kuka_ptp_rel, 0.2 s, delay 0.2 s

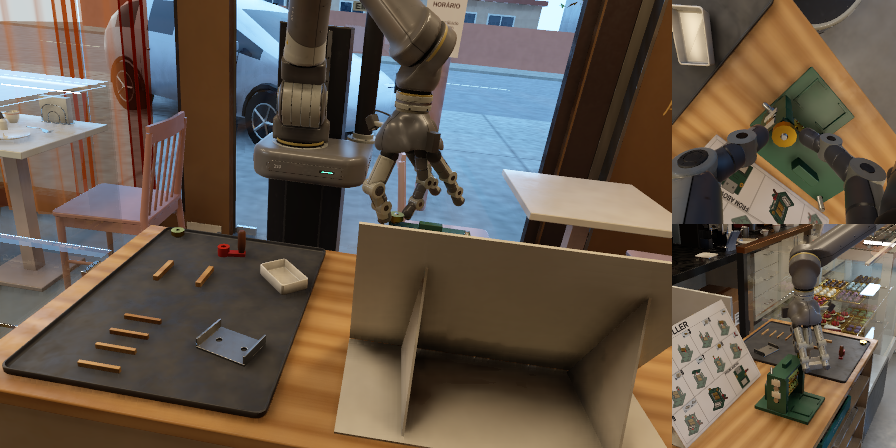R joints -8 19 29 105 -30 68 -110, 489 268 164, 0 0 -100, -68 73 0, 32, tips 0 -29 175, 30 125 157, 0 27 178, -30 124 157. Torso joints 756. Base. Camera 1291 245 464, -91 -10 -39, -14 99 9

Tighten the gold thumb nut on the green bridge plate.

PTP_REL {A1 1.98, A2 0.31, A3 2.37, A4 0.14, A5 -1.02, A6 0.10, A7 -14.56}
GRIP(32.7)
